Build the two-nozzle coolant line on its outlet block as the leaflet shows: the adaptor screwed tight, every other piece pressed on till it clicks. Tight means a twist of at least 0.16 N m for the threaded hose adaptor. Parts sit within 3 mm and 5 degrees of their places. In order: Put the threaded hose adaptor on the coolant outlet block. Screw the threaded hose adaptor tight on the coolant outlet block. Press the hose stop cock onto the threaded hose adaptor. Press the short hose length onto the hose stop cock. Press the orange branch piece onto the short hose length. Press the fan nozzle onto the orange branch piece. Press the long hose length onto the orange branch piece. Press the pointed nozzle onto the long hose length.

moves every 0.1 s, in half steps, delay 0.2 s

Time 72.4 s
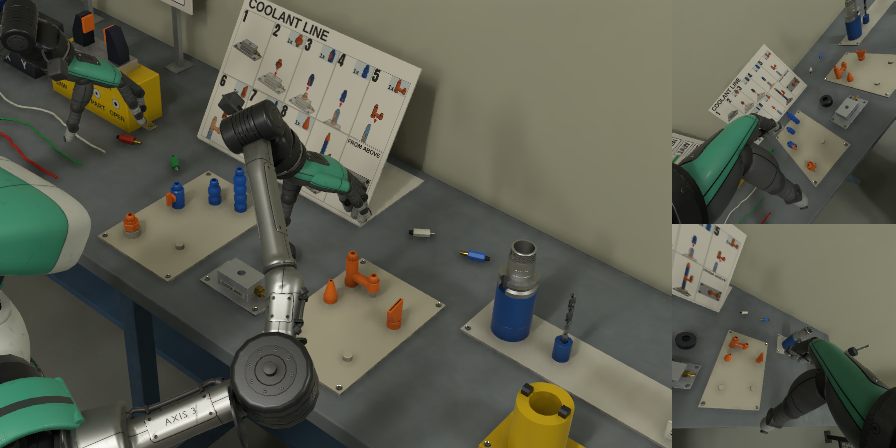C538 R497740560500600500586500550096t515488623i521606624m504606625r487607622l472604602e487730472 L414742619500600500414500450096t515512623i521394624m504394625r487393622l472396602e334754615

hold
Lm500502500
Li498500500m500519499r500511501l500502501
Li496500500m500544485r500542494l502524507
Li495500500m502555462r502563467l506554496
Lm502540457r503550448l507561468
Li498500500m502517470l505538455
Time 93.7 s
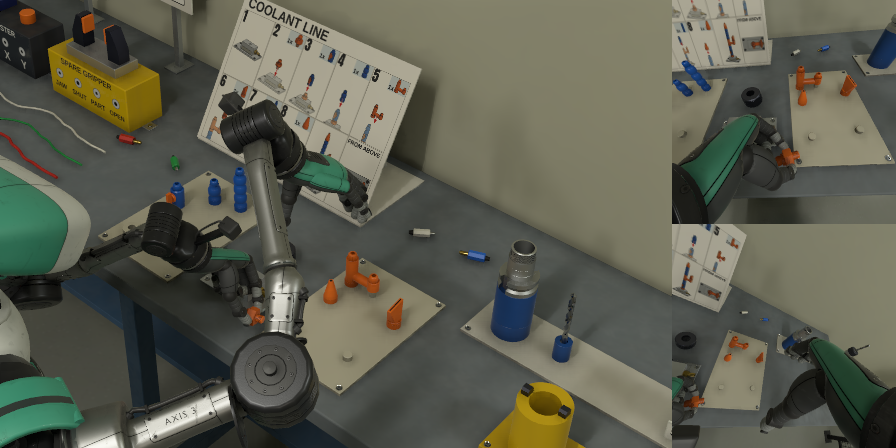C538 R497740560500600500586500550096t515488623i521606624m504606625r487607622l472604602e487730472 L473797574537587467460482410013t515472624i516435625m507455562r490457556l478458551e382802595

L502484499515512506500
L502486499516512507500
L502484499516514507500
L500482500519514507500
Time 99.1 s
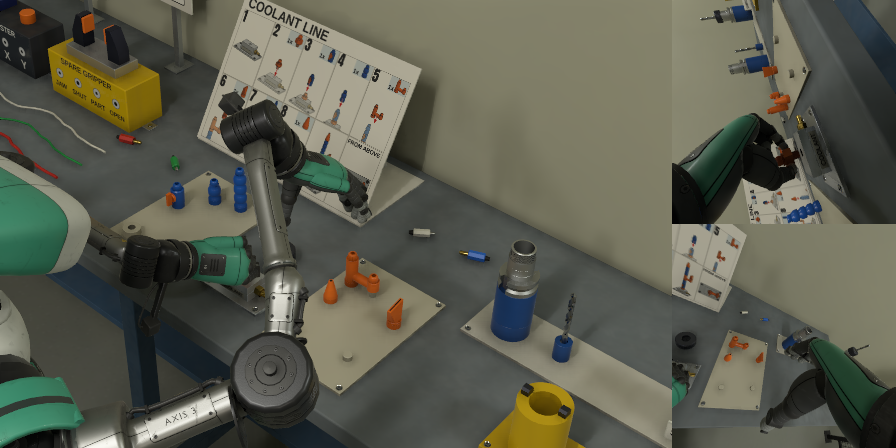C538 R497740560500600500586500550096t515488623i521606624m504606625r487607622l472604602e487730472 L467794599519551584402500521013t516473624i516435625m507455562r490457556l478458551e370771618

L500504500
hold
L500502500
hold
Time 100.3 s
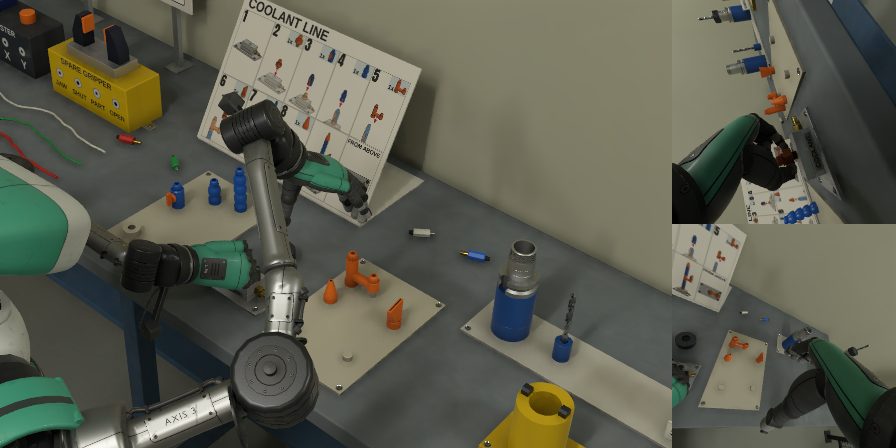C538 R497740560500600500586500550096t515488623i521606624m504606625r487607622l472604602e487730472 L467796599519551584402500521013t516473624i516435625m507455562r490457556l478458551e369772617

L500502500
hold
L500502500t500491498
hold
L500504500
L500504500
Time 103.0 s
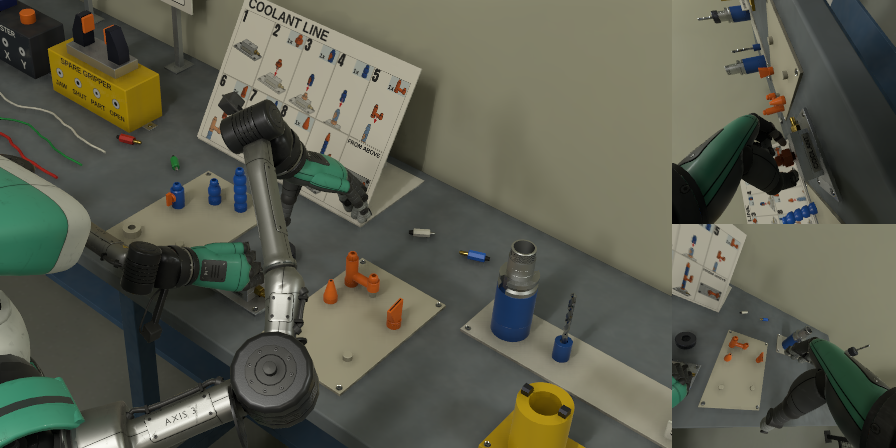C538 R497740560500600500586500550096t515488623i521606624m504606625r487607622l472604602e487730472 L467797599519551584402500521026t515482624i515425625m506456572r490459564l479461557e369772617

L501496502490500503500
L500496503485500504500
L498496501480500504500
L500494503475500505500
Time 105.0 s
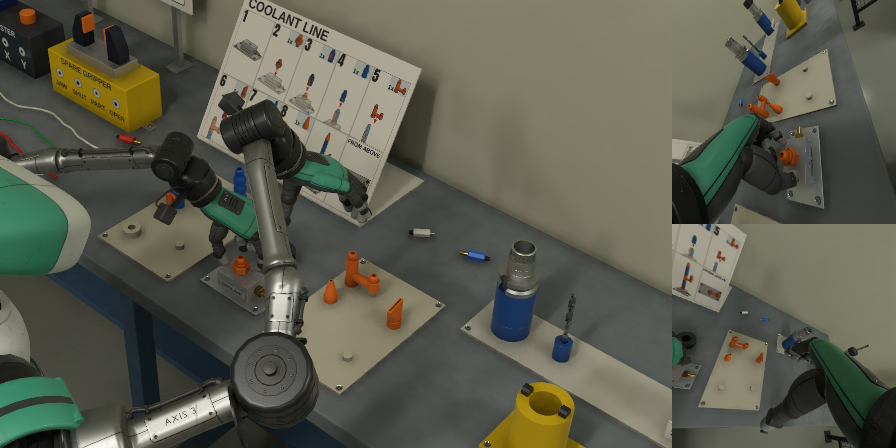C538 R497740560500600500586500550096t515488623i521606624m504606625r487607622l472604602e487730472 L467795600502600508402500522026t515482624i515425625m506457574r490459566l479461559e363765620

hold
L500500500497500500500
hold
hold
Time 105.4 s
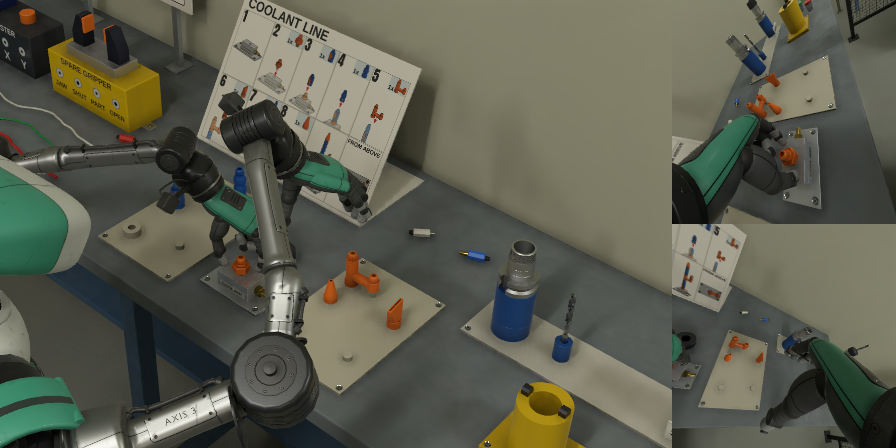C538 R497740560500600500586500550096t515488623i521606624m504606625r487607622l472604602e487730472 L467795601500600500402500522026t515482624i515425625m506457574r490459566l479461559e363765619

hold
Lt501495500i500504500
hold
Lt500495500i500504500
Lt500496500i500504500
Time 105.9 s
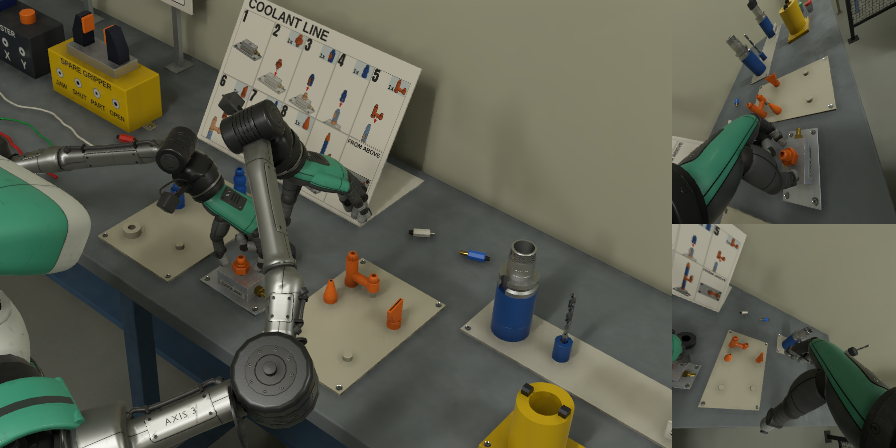C538 R497740560500600500586500550096t515488623i521606624m504606625r487607622l472604602e487730472 L467795601500600500402500522023t515480624i515427625m506457574r490459566l479461559e363766619

Lt500496500i500504500
Lt500496500i500504500
Lt500496500i500505500
Lt500501500
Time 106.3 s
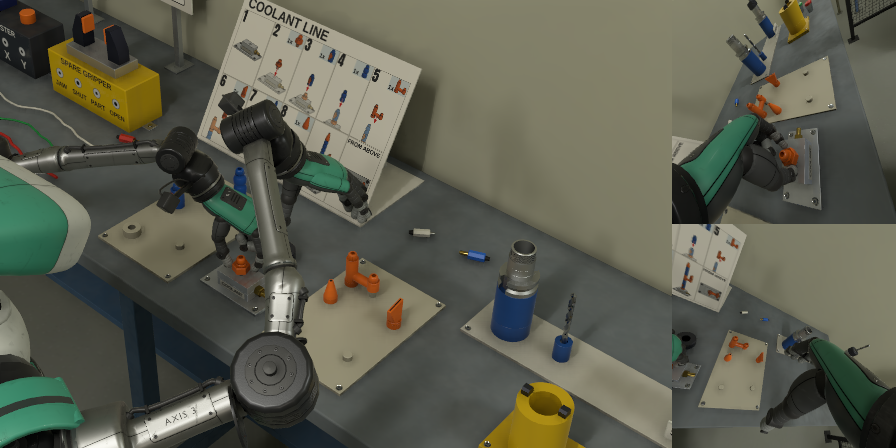C538 R497740560500600500586500550096t515488623i521606624m504606625r487607622l472604602e487730472 L467795601500600500402500522015t515474625i516432625m506457574r490459566l479461559e363766619

Lt500501500i500505500
Lt500495499i500503499
Lt500490498i500507498m500500497r500500498l500500498
Lt500492498i500505498r500500497
Li501506499m500500497r500500497l501500497
Lm500500497r500500497
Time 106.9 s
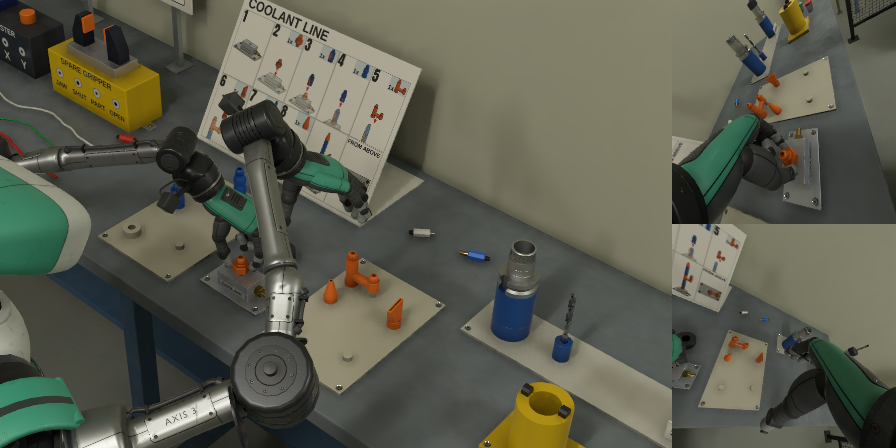C538 R497740560500600500586500550096t515488623i521606624m504606625r487607622l472604602e487730472 L467795601500600500402500522013t515474624i515435625m506457573r490459565l479461559e363766619

Lt500494499m500500497r500500497l501499498
Lm500500497r500500497l500499498
hold
Lt500493499m500499498r500499498l500499498
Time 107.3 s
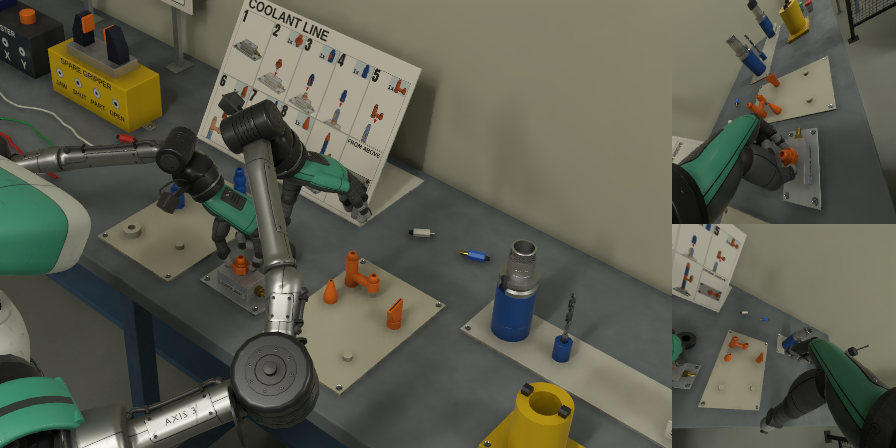C538 R497740560500600500586500550096t515488623i521606624m504606625r487607622l472604602e487730472 L467795601500600500402500522013t515473624i515435626m506456569r490460561l479460555e363766619

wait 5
Lt501494499m500500501r500500501l500500501
Lt500503500i500497500m500500502r500500502l500500502
Lt500505500i500495500m500500503r500500503
Lm500500503l501501502
Lt501502500i499498500m500500503r500501502
Lt502501500r500501502l500500502
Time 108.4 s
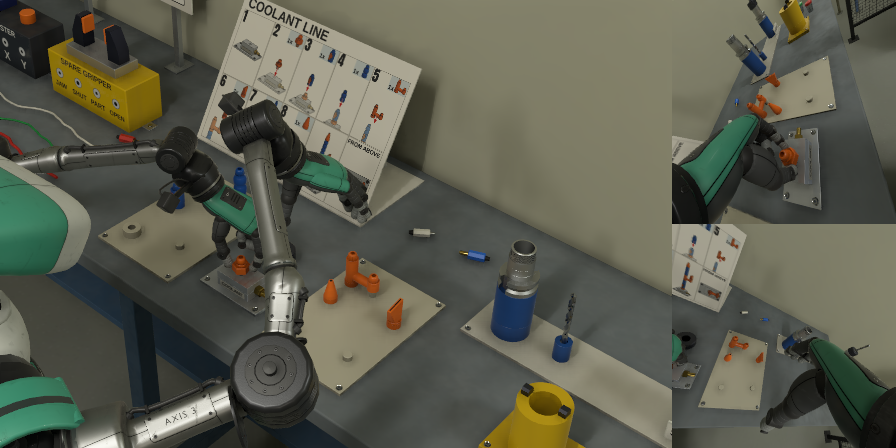C538 R497740560500600500586500550096t515488623i521606624m504606625r487607622l472604602e487730472 L467795601500600500402500522017t515475625i516432626m506455568r490459561l479459555e363765619

Lt502499500i499501500m500500502
Lt501496500i500504500
Lt500491499i501509499r500500501
Lt500487498i502513498l501500501
Lt497489498i501511498m500499501r500500501
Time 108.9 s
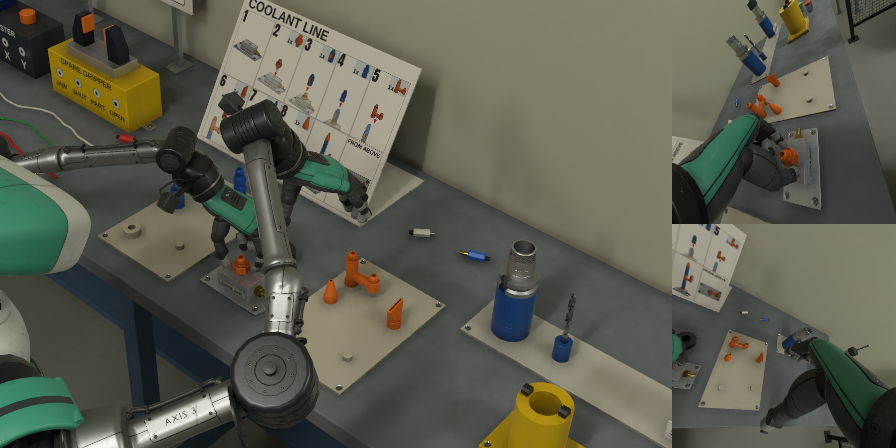C538 R497740560500600500586500550096t515488623i521606624m504606625r487607622l472604602e487730472 L467795601500600500402500522018t517476625i515431626m506456572r490460563l479460557e363766619

Li502510498
Lt496490498i503510497
Lt495489498i504511497r500500501
Lt495488498i505511497
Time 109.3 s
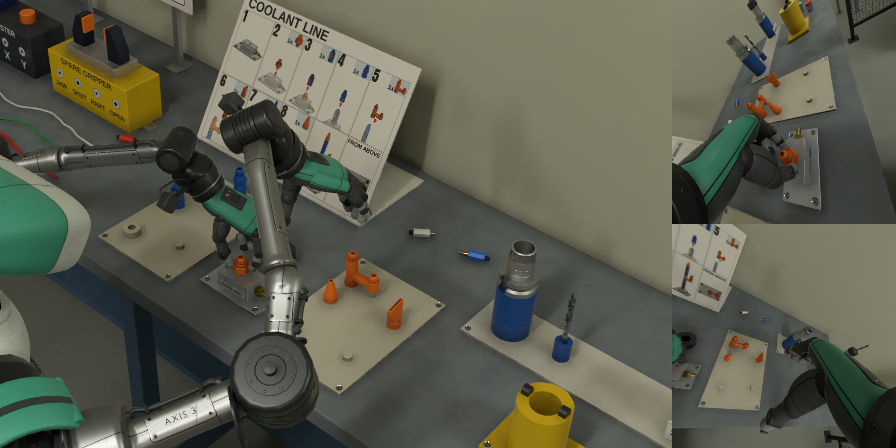C538 R497740560500600500586500550096t515488623i521606624m504606625r487607622l472604602e487730472 L467795600500600500402500522012t516472625i515435626m506455573r491460564l479460558e363766619

Lt495487498i505512497m500500501
Lt496486498i505513497
Lt497486498i503513497
Lt499486498i500513497
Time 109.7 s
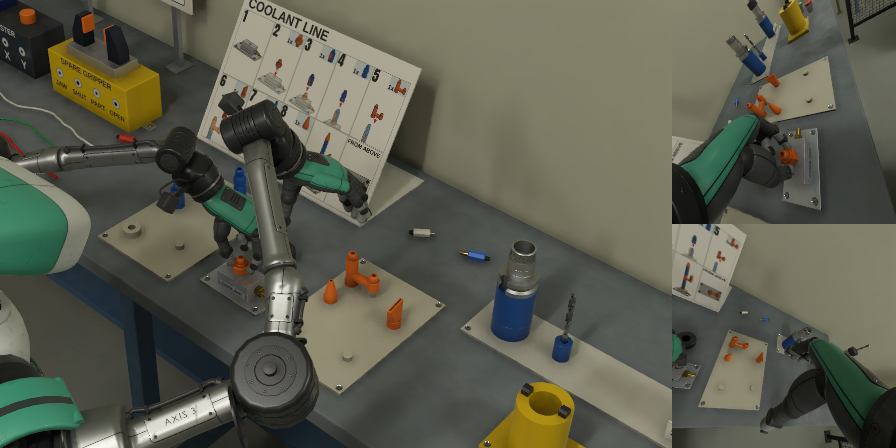C538 R497740560500600500586500550096t515488623i521606624m504606625r487607622l472604602e487730472 L467795600500600500402500522009t508470625i524437626m506455573r491460565l479460558e363765619

Lt495498500i502502500
Lt495501500i504499500
Lt495503500i504497500
Lt499505500i500495500
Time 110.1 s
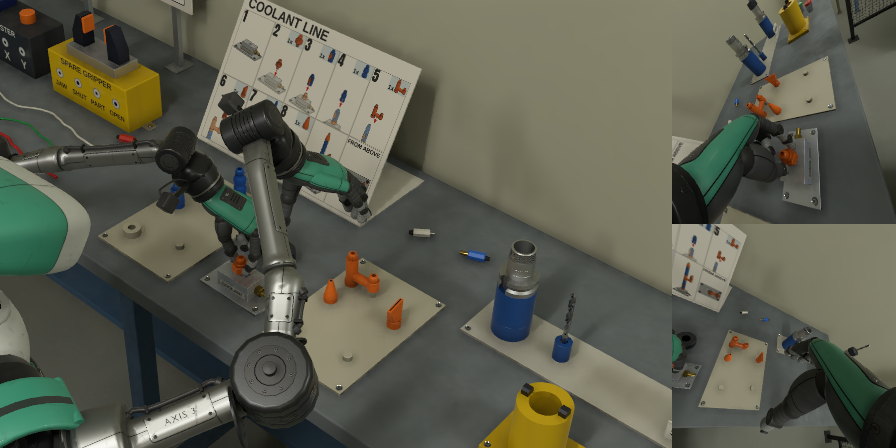C538 R497740560500600500586500550096t515488623i521606624m504606625r487607622l472604602e487730472 L467795600500600500402500522004t501467625i530441626m506455574r491460565l479460558e363765619

Lt507508500i493492500
Lt515508500i486492500
Lt517507500i485495500
Lt512501499i490500499
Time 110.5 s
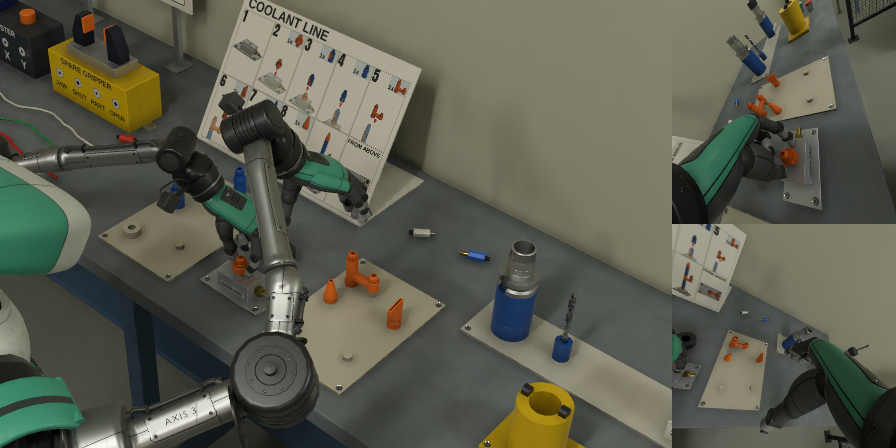C538 R497740560500600500586500550096t515488623i521606624m504606625r487607622l472604602e487730472 L467795601500600500402500522013t503473625i527434626m506455574r491460565l479460558e363765619

Lt505494499i496507499
Lt501488498i500512498
Lt500488498i501512498
Lt498490498i502510498
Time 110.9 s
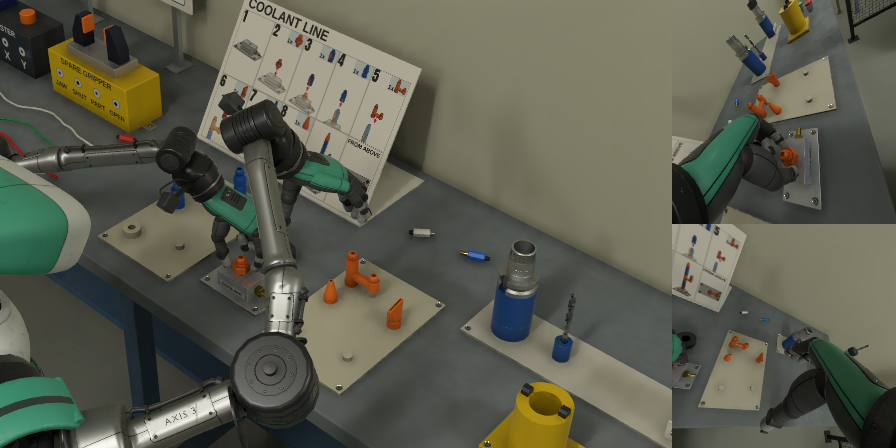C538 R497740560500600500586500550096t515488623i521606624m504606625r487607622l472604602e487730472 L467795601500600500402500522016t517475625i515433625m506455574r491460565l479460558e363766619

Lt497490498
Lt495490498i504510497
Lt494489498i505511497
Lt495487498i506512497
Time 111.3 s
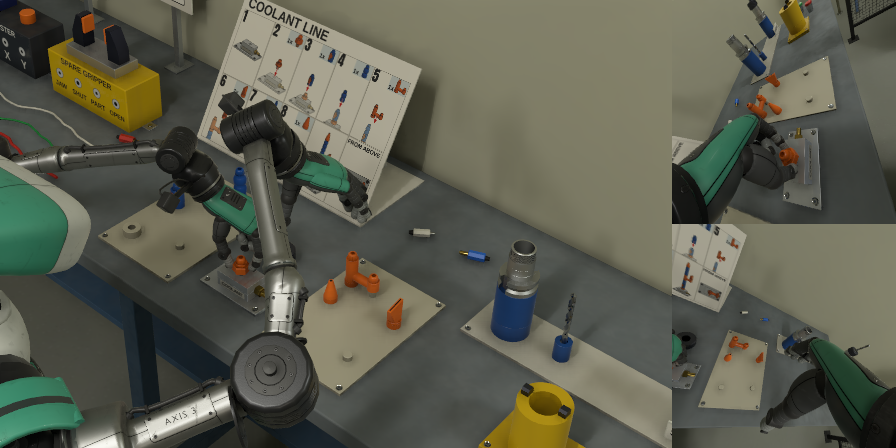C538 R497740560500600500586500550096t515488623i521606624m504606625r487607622l472604602e487730472 L467795601500600500402500522012t516473625i515435626m506455574r491460565l479460558e363765619

Lt496486498i505512497
Lt497486498i503513497
Lt498486498i501513497
hold
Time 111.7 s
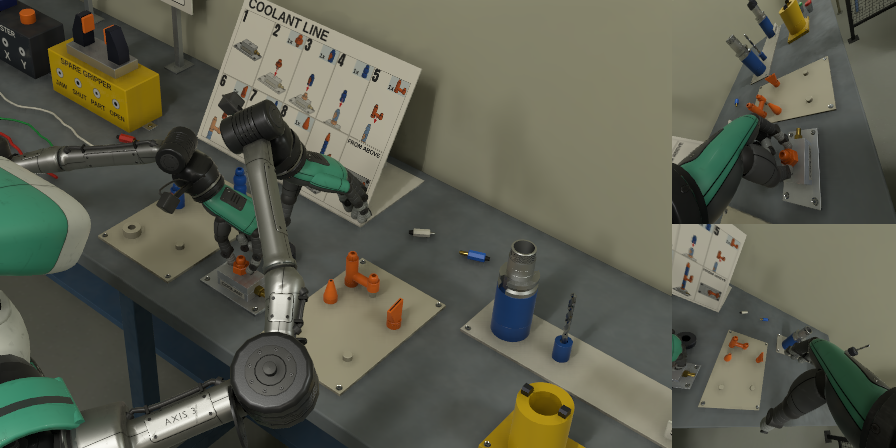C538 R497740560500600500586500550096t515488623i521606624m504606625r487607622l472604602e487730472 L467795600500600500402500522008t506469625i525438626m506455574r491460565l479460558e363765619

Lt495500500i504500500
Lt494503500i505498500
Lt497504500i503496500
Lt504507500i496493500
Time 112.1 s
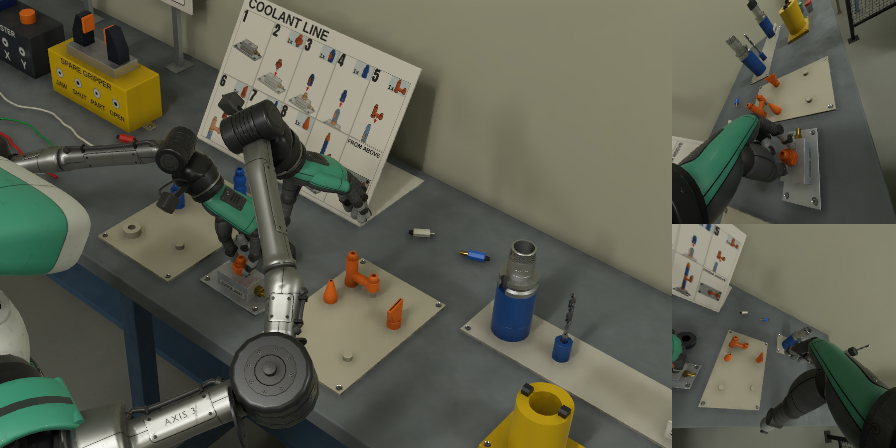C538 R497740560500600500586500550096t515488623i521606624m504606625r487607622l472604602e487730472 L467795600500600500402500522004t500467625i530441626m506455574r491460565l479460558e363765619

Lt512508500i488491500
Lt517508500i484493500
Lt514503500i488498500
Lt508497499i494504499
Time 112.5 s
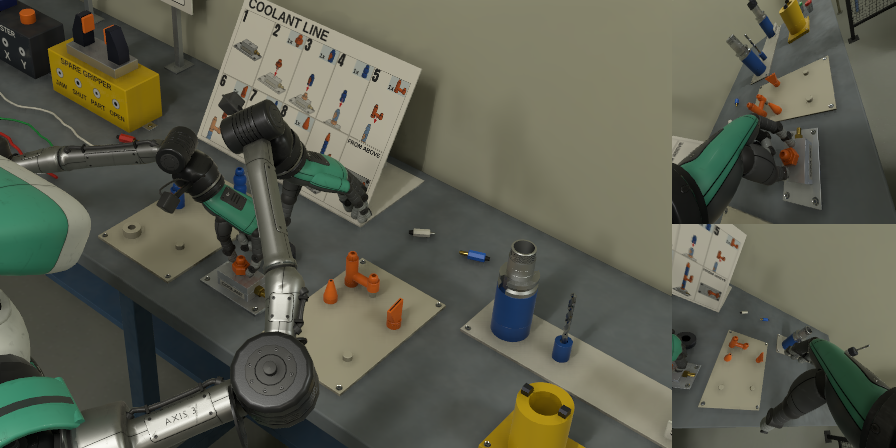C538 R497740560500600500586500550096t515488623i521606624m504606625r487607622l472604602e487730472 L467795601500600500402500522014t504473625i527434626m506455574r491460565l479460558e363765619

Lt502490498i499510498
Lt500487498i501513498
Lt497490498
Li502510498
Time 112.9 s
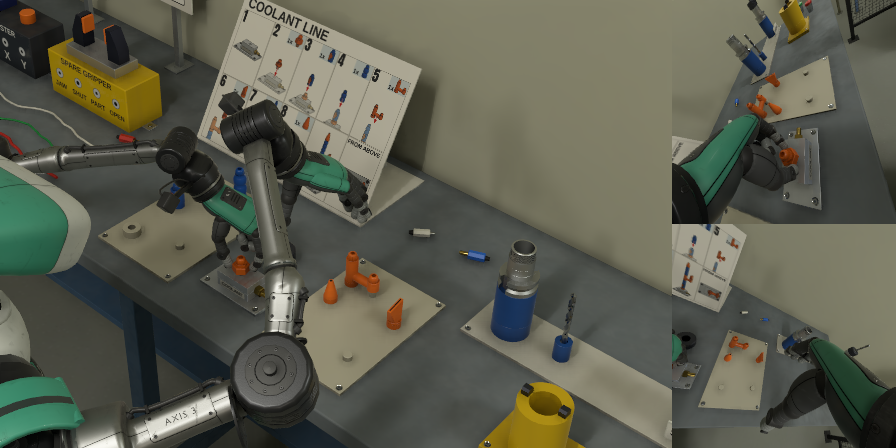C538 R497740560500600500586500550096t515488623i521606624m504606625r487607622l472604602e487730472 L467795601500600500402500522014t517473624i515434625m506455574r491460565l479460558e363766619

Lt496490498i504510497
L498500501t496489498i505511497
Lt495488498i505511497
Lt495487498i505512497
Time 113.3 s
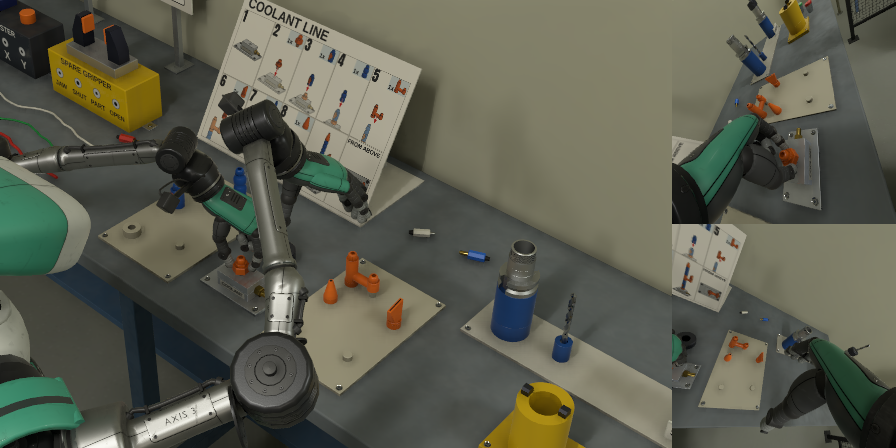C538 R497740560500600500586500550096t515488623i521606624m504606625r487607622l472604602e487730472 L467795600500600500402500522012t515472625i516436626m506455574r491460565l479460558e363765619

Lt496486498i504513497
Lt497486498i502513497
Li499513497
Lt496499500i503502500
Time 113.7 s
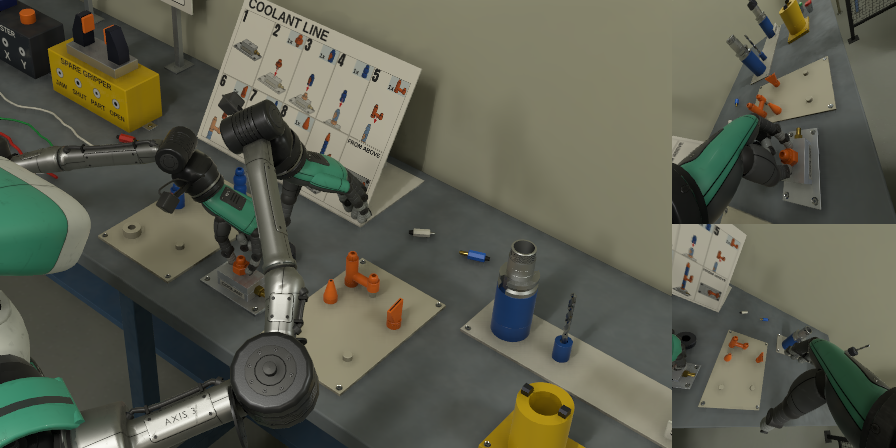C538 R497740560500600500586500550096t515488623i521606624m504606625r487607622l472604602e487730472 L467795601500600500402500522007t506469625i526438626m506455574r491460565l479460558e363765619

Lt494502500i504499500
Lt495503500i504497500
Lt501506500i499495500
Lt509508500i491492500
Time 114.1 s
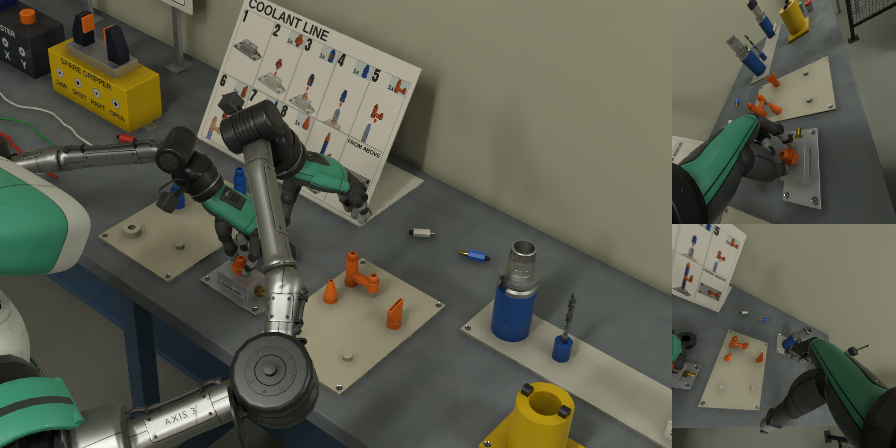C538 R497740560500600500586500550096t515488623i521606624m504606625r487607622l472604602e487730472 L467795601500600500402500522004t500467625i531440626m506455574r491460565l479460558e363765619

Lt516509500i485492500
Lt515506500i485495500
Lt510500499i491501499
Lt504492499i497508499
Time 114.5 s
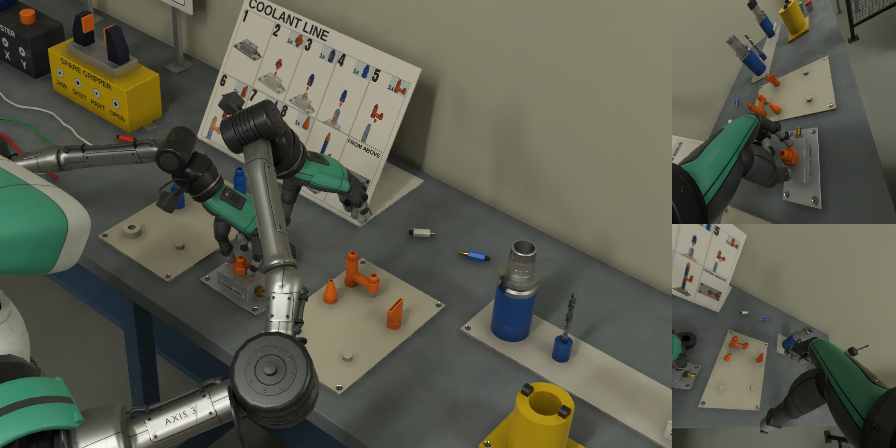C538 R497740560500600500586500550096t515488623i521606624m504606625r487607622l472604602e487730472 L467795601500600500402500522018t510476625i521431626m506455574r491460565l479460558e363765619

Lt501488498i501513498
Lt498489498i502512498
hold
Lt497491498i503511497
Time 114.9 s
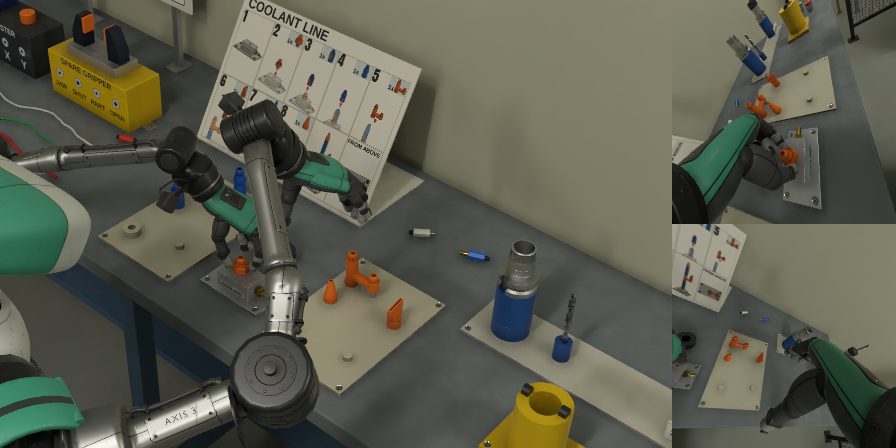C538 R497740560500600500586500550096t515488623i521606624m504606625r487607622l472604602e487730472 L467795601500600500402500522013t517472624i515435626m506455574r491460565l479460558e363765619

Lt496490498i504511497
Lt495489498i505511497
Lt495488498i505512497
Lt496487499i505513497
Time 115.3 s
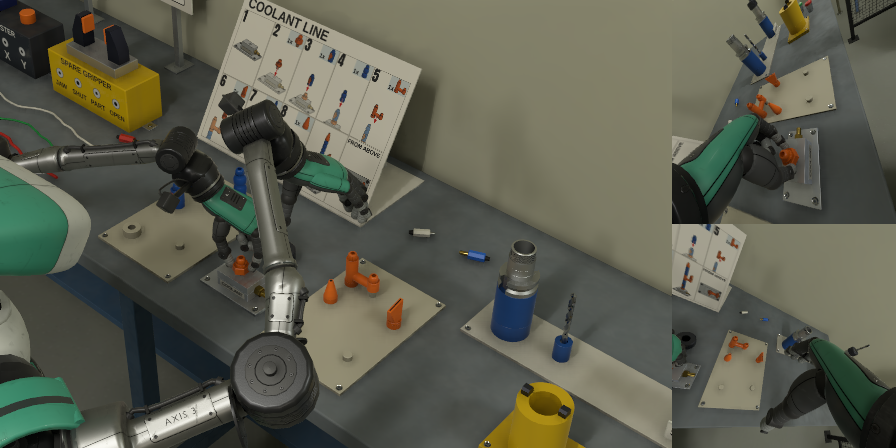C538 R497740560500600500586500550096t515488623i521606624m504606625r487607622l472604602e487730472 L467795601500600500402500522012t513472624i518436626m506455574r491460565l479460558e363765619

Lt497487499i503513497
L500500500t499487499i501513497
Lt496498500i503503500
Lt495501500i504500500
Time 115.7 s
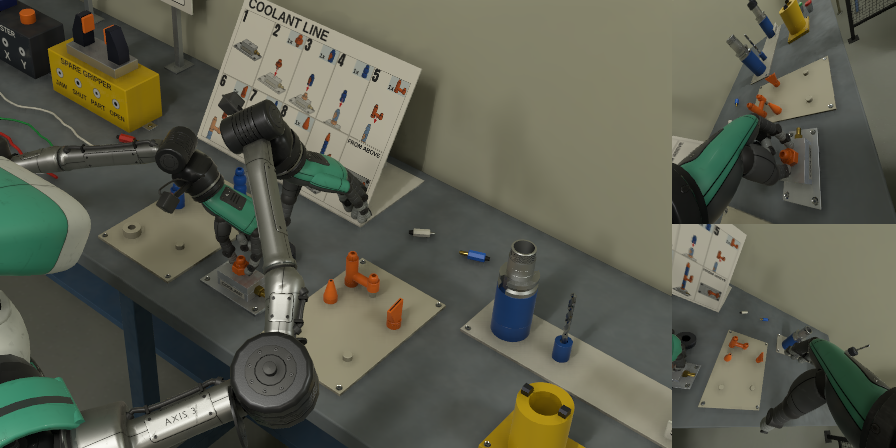C538 R497740560500600500586500550096t515488623i521606624m504606625r487607622l472604602e487730472 L467795601500600500402500522006t505468625i527439626m506455574r491460565l479460558e363765619

Lt495503500i504498500
Lt498505500i501496500
Lt505507500i494493500
Lt514509500i487492500
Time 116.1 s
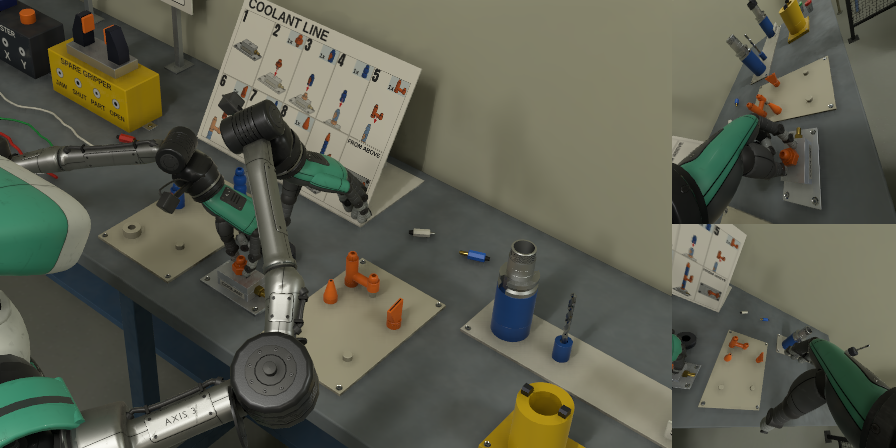C538 R497740560500600500586500550096t515488623i521606624m504606625r487607622l472604602e487730472 L467795601500600500402500522006t498468625i533439626m506455574r491460565l479460558e363766619

Lt517507499i484494499
Lt513502499i489499499
Lt506495499i495505499
Lt502490499i500511499
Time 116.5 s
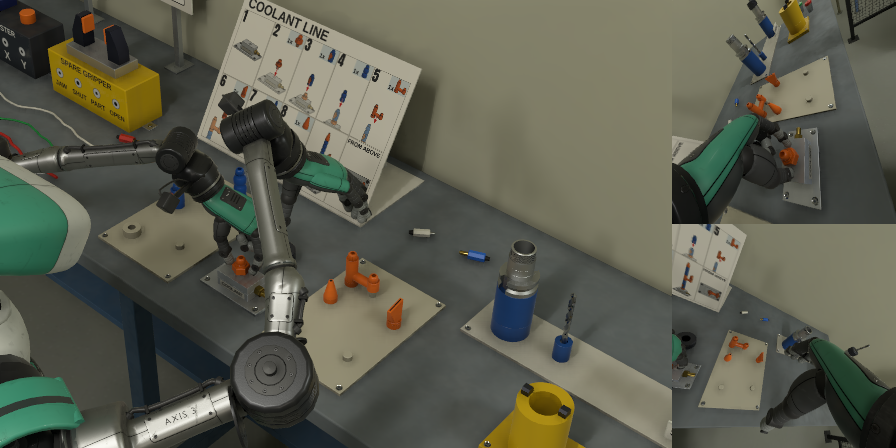C538 R497740560500600500586500550096t515488623i521606624m504606625r487607622l472604602e487730472 L467795601500600500402500522018t511476625i520431626m506455574r491460565l479460558e363766619

Lt500488498i501512498
Lt498490498i502511498
Lt497490498
Lt496490498i504510497
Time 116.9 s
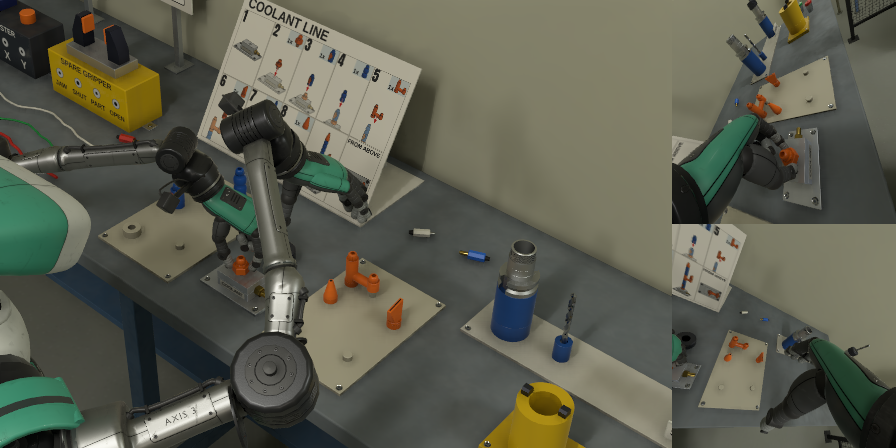C538 R497740560500600500586500550096t515488623i521606624m504606625r487607622l472604602e487730472 L467795601500600500402500522012t517472624i515435626m506455574r491460565l479460558e363765619

Lt495489498i505511497
Lt494488498i505512497
Lt495487498i504512497
Lt496486498i503513497
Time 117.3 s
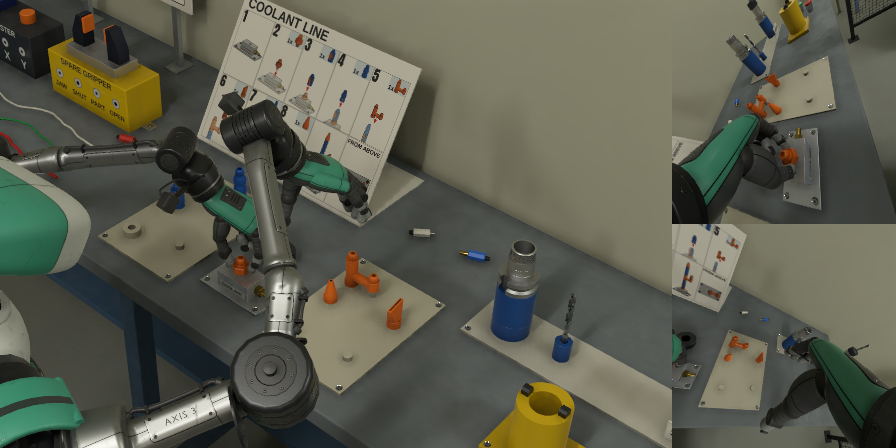C538 R497740560500600500586500550096t515488623i521606624m504606625r487607622l472604602e487730472 L467795601500600500402500522012t512472625i519436626m506455574r491460565l479460558e363765619

Li502513497
Lt500487499i500513497
Lt496499500i504501500
Lt494502500i504498500
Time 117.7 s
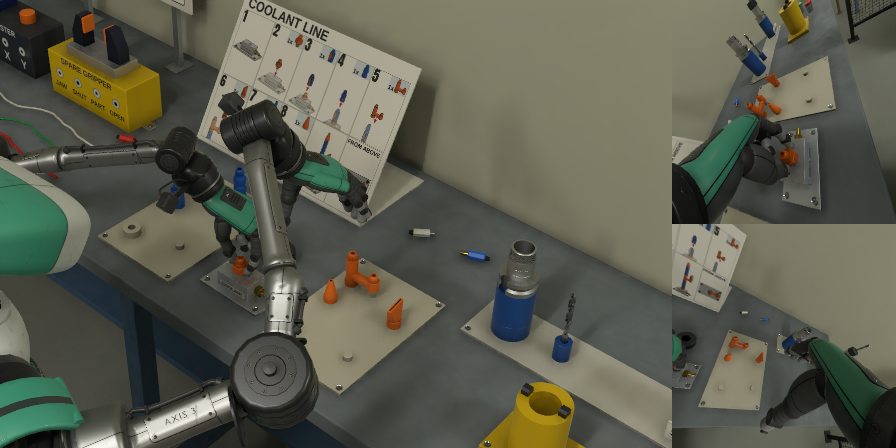C538 R497740560500600500586500550096t515488623i521606624m504606625r487607622l472604602e487730472 L467795600500600500402500522005t504467625i527440626m506455574r491460565l479460558e363765619

Lt496504500i503497500
Lt502507500i498494500
Lt511508500i490492500
Lt516508500i484492500
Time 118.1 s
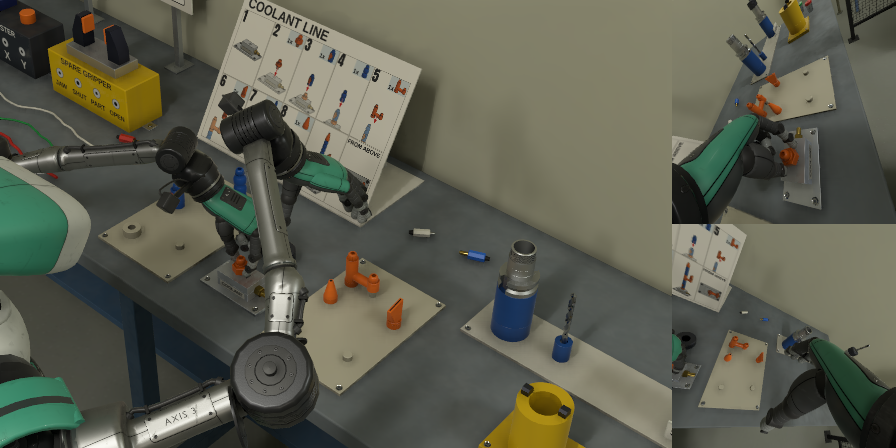C538 R497740560500600500586500550096t515488623i521606624m504606625r487607622l472604602e487730472 L467795601500600500402500522007t498469625i532439626m506455574r491460565l479460558e363766619

Lt515504499i487497499
Lt509499499i493503499
Lt503492499i498509499
Lt501488498i501512498
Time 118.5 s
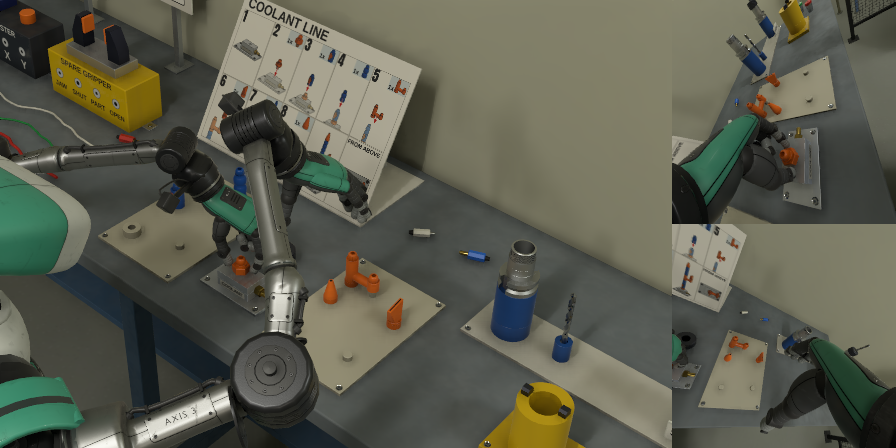C538 R497740560500600500586500550096t515488623i521606624m504606625r487607622l472604602e487730472 L467795601500600500402500522019t513476625i517431626m506455574r491460565l479460558e363765619

Lt498489498i502511498
Lt497490498
Lt496490498i503510497
Lt496490498i504511497
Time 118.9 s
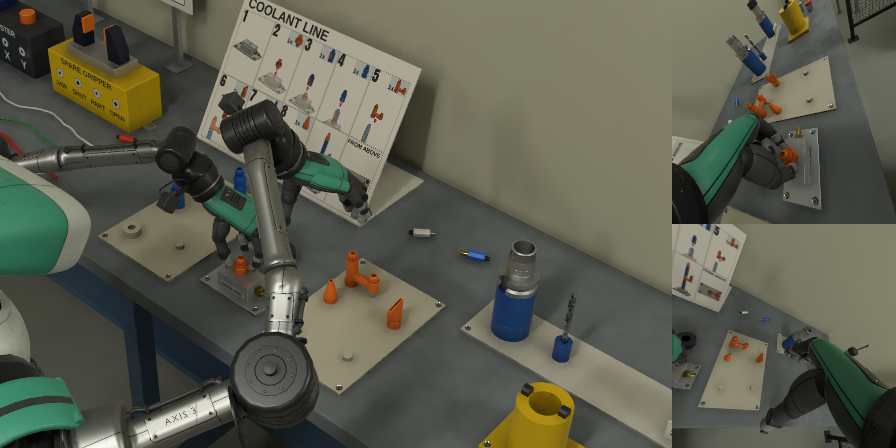C538 R497740560500600500586500550096t515488623i521606624m504606625r487607622l472604602e487730472 L467795601500600500402500522012t517472624i515435626m506455574r491460565l479460558e363765619

Lt495489498i505511497
Lt495488498i505512497
Lt496487498i504513497
Lt497486498i502513497
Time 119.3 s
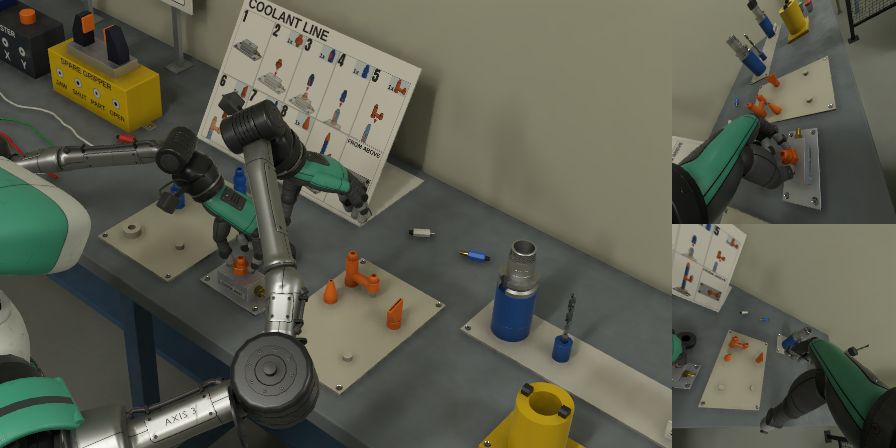C538 R497740560500600500586500550096t515488623i521606624m504606625r487607622l472604602e487730472 L467795601500600500402500522011t511471625i520436626m506455574r491460565l479460558e363766619

Lt499487499i500513497
Lt496498500i503502500
Lt495501500i504499500
Lt495503500i504497500
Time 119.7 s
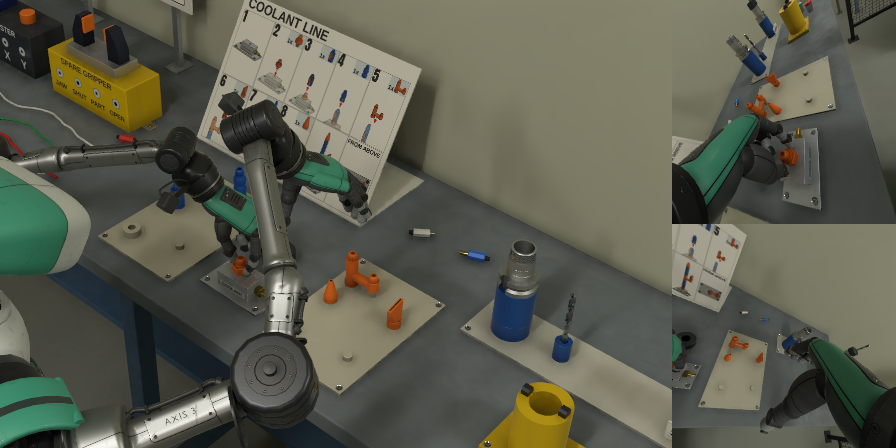C538 R497740560500600500586500550096t515488623i521606624m504606625r487607622l472604602e487730472 L467795600500600500402500522003t502466625i529441626m506455574r491460565l479460558e363765619

Lt499505500i500495500
Lt507508500i493492500
L499500498t515509500i486492500
Lt517507500i485495500
